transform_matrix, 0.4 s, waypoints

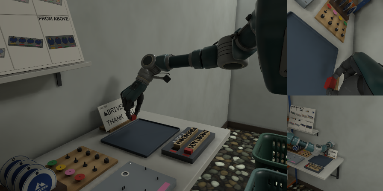R 579 -351 64, 17 -5 -99, 25 97 -1, 10, tips 15 30 124, 15 64 125, 7 45 63, -10 43 56, -22 42 51. Base. Camera 87 390 412, 49 -83 -29, -87 -50 -3
matrix: -0.955 0.245 0.165 0.579 0.240 0.969 -0.048 -0.351 -0.172 -0.006 -0.985 0.064; gripper: 0.010; thumb: 0.015 0.030 0.124; index: 0.015 0.064 0.125; middle: 0.007 0.045 0.063; ring: -0.010 0.043 0.056; little: -0.022 0.042 0.051
base: 0.000 0.000 0.000

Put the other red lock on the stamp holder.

matrix: -0.730 0.671 0.131 0.500 0.660 0.742 -0.121 -0.319 -0.178 -0.002 -0.984 0.063; gripper: 0.000; thumb: 0.016 0.039 0.122; index: 0.017 0.054 0.123; middle: 0.006 0.045 0.064; ring: -0.010 0.044 0.055
